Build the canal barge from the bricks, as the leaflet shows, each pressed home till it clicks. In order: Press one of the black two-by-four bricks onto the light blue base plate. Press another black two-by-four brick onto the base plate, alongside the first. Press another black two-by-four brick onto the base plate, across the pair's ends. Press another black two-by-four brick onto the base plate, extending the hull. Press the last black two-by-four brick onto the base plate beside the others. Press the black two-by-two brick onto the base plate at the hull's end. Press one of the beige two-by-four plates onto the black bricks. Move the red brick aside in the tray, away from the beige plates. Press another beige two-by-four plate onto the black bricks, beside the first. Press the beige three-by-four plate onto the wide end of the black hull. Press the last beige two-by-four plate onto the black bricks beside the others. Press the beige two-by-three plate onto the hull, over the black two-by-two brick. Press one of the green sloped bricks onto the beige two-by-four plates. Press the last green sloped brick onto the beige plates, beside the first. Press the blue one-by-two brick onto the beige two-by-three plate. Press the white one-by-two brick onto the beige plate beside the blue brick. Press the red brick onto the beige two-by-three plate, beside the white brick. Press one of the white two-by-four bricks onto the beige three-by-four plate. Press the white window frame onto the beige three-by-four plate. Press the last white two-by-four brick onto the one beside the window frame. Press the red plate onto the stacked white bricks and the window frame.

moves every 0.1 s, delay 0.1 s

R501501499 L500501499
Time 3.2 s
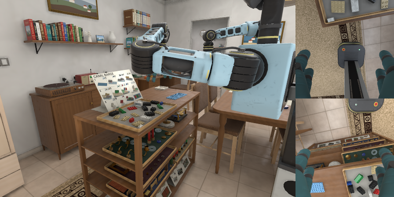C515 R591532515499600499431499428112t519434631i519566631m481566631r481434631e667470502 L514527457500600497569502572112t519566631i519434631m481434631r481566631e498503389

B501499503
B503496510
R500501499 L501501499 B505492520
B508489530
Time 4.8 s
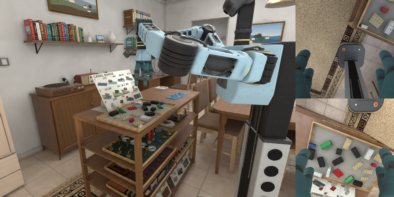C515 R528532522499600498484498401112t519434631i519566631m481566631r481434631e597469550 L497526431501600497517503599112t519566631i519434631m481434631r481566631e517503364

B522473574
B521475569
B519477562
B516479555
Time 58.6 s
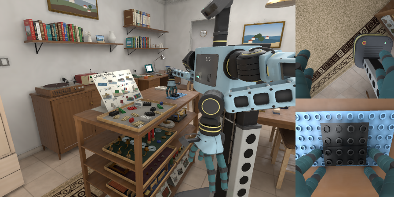C515 R555598633501600498434499425077t518454631i519547631m481543631r481457631e592547566 L546585359503600498480502598112t519566631i519434631m481434631r481566631e610512331

R500486498501499501500t500506500i500490500m500491500r500509500
R500484498501499502500t500508500i500487500m500490500r500511500
R500485497501500503500t501500500i500498500m500504500r500496500
R499488497501500502500
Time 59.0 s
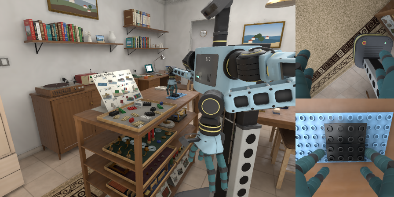C515 R555594633500600499435499424064t518460631i519540632m481536631r481465631e593546566 L546585359503600498480502598112t519566631i519434631m481434631r481566631e610512331

R499493498501500501500t500496500
R499497498
hold
Rt500505500i500496500m500495500r500505500
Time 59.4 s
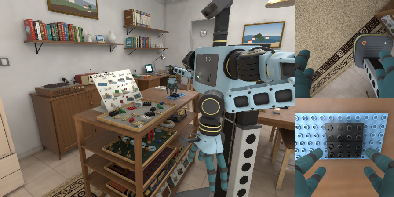C515 R555591633499600500435499424071t518456631i519543631m481543631r481457631e594546566 L546585359503600498480502598112t519566631i519434631m481434631r481566631e610512331

Rm500495500r500505500
Rt500505500m500495500
Rt500505500i500496500m500495500r500505500
Rt500505500i500496500m500495500r500505500
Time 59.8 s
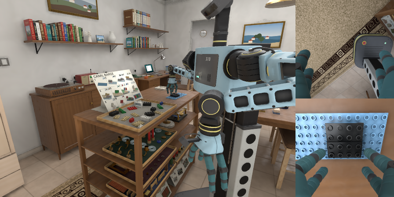C515 R555591633499600500435499424063t518461631i519540632m481539631r481461631e594546566 L546585359503600498480502598112t519566631i519434631m481434631r481566631e610512331

Rt500505500i500495500m500495500r500505500
Rt500505500i500495500m500495500r500505500
Rt500505500i500495500m500495500r500505500
Rt500505500i500495500m500495500r500505500
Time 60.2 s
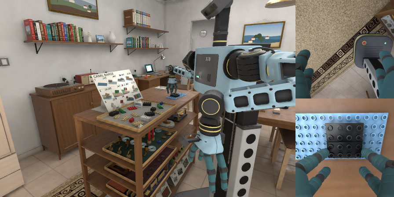C515 R555591633499600500435499424052t518467631i519535632m481533631r481466631e594546566 L546585359503600498480502598112t519566631i519434631m481434631r481566631e610512331

Rt500505500i500495500m500495500r500505500
Rt500505500i500495500m500495500r500505500
Rt500505500i500494500m500495500r500505500
Rt500505500i500494500m500495500r500505500
